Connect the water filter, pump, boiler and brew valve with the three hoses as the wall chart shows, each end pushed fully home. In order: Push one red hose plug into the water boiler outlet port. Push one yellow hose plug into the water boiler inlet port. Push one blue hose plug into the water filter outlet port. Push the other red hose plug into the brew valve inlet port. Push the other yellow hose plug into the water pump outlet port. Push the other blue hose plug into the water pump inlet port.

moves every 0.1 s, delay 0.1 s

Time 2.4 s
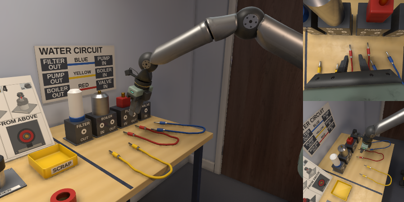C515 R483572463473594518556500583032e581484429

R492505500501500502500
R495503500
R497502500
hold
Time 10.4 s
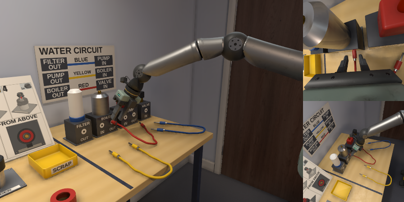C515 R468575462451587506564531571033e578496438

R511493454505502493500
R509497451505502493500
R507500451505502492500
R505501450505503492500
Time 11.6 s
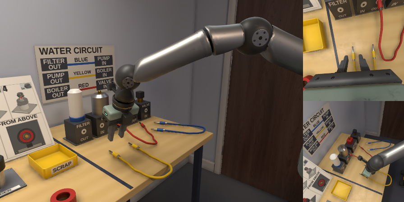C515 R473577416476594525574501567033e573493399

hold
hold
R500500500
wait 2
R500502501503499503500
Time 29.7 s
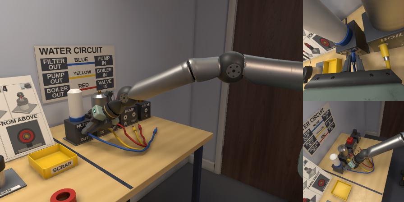C515 R439583441426566512557552564013e567516417

hold
R500500499
R502498499
R510491498
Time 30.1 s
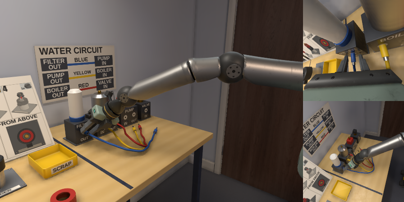C515 R439583441426566513557552564032e567515417

R521484499
R530483507500504495500
R535487518500508490500
R537491525500510487500
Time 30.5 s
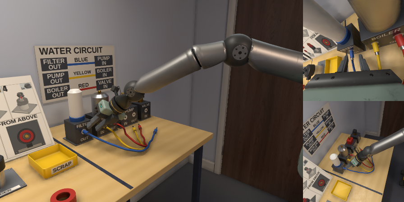C515 R449576443430569516562549562032e572497414

R538493532500512485500
R538496534499512485500
R538499535499512485500
R536501535500512485500
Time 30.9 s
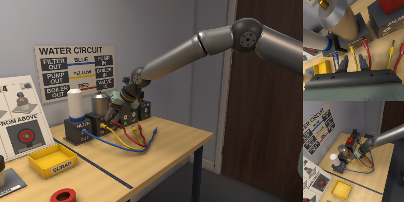C515 R468574459452584527582532547032e574491413

R532503531500512485500
R530504531500512485500
R530505532500512485500
R526506528499511487500
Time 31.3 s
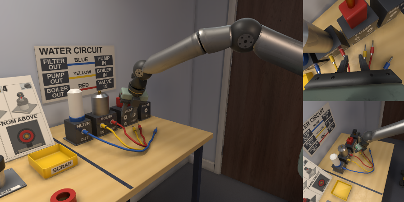C515 R480575472474591533593515533032e573494416

R522506523499509490500
R515504517500506493500
R510501511501503495500
R506500506500502497500
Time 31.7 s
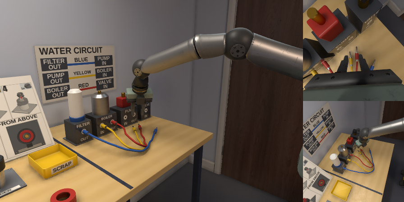C515 R489577481491593534598501522032e572499421

R503501503
R501501502
hold
hold
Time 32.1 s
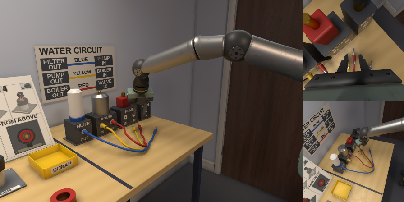C515 R490577482492594534598500521032e572500422

hold
R499513504500501500492
R498526508500502500500
R499533506
R500530500
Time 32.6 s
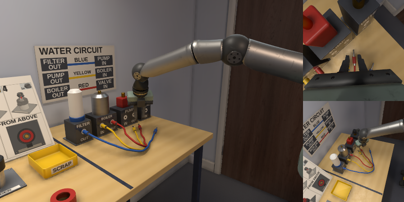C515 R489586484493594534598500519024e570506424

R501521493
R502511489
R502504488
R502503491
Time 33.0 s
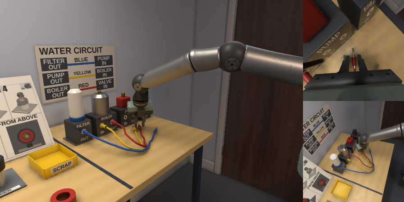C515 R490592480493594534598500519024e569507421

R501503495
R500502498
R500502500
hold
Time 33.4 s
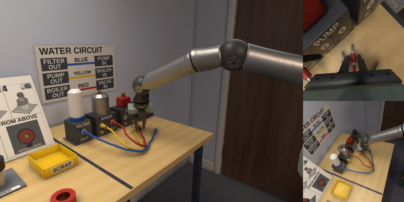C515 R490593479493594534598500519024e569507420

hold
hold
R500500500500500500476
hold
hold
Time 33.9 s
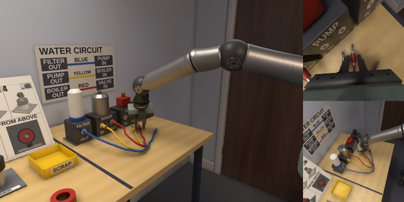C515 R490594479493594534598500519014e569507420

hold
R501493501
R502481503500498500500
R506470506500496500500
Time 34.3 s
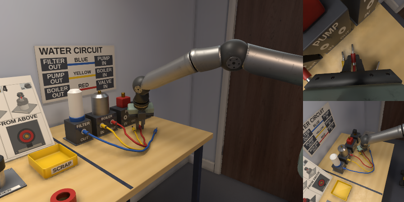C515 R491590480492594534598500520014e570504420

R512467509500494500500
R515471511500490500500
R514482511500486500500
R513491510500484499500
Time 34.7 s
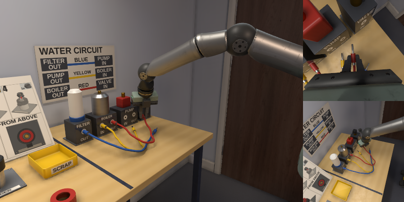C515 R496578484487594533594501535014e576490421

R514495511500483499500
R516497512500483500500
R516498512499483500500
R516498510499483500500
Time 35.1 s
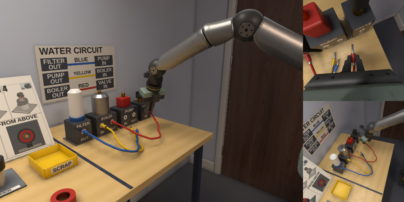C515 R503576489480594528581500558014e582481428

R515499510500483500500
R516504512500486500500
R519512516500491500500
R514515519500495500500
